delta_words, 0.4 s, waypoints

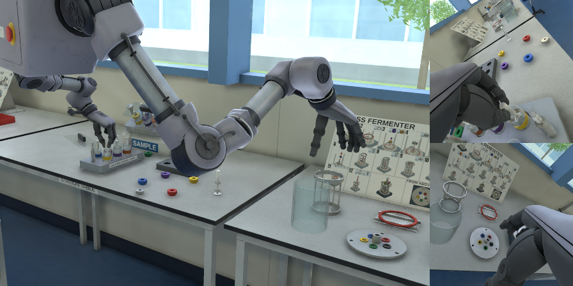R 299 322 1116, 0 100 0, 84 0 54, 96, tips 15 -12 123, 26 105 124, 5 106 125, -16 106 122, -40 102 103. L -421 521 1791, 11 99 -5, -96 12 25, 0, tips 14 -39 124, 22 -60 126, 5 -49 123, -12 -43 56, -28 -40 51. Base. Camera 1425, 1 27 96, 100 -3 0

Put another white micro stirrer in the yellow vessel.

R right 0t500500500i500500500m500500500r500500500l500500500 L right 0 open 3t500502500i500498500m500498500r500500500l500500500 B500500500
